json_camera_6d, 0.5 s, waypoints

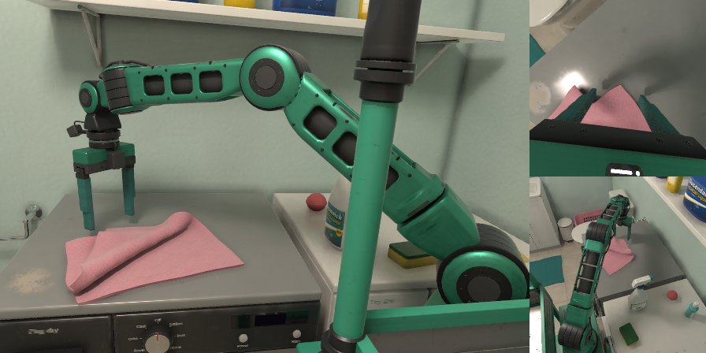R -359 94 915, -3 97 26, 51 -21 84, 100. Camera 1266, 7 -96 -28
{"arm": {"position": [-0.359, 0.094, 0.915], "rotation": [-0.862, -0.151, 0.483, 0.506, -0.210, 0.837], "gripper": 0.100}}

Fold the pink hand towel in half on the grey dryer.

{"arm": {"position": [-0.359, 0.117, 0.921], "rotation": [-0.862, -0.218, 0.457, 0.499, -0.214, 0.840], "gripper": 0.100}}
